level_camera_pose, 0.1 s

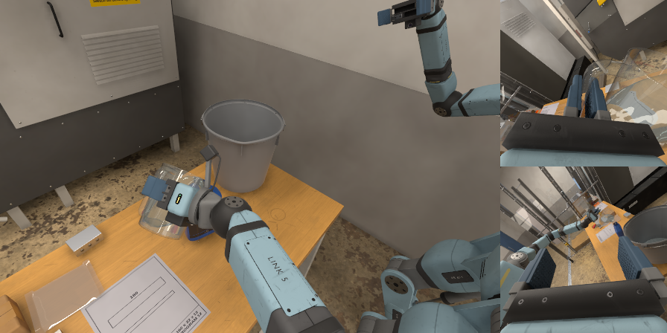R 429 104 825, -78 7 -62, -54 43 72, 94. L -163 374 359, -91 3 41, 28 77 57, 10. Camera 703, 5 65 76, 100 -8 0
R607526456422507438446543572094 L459594340409503541528577557010

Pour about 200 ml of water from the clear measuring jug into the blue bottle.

R608526456422507438446543572094 L460592340409502541527578557000
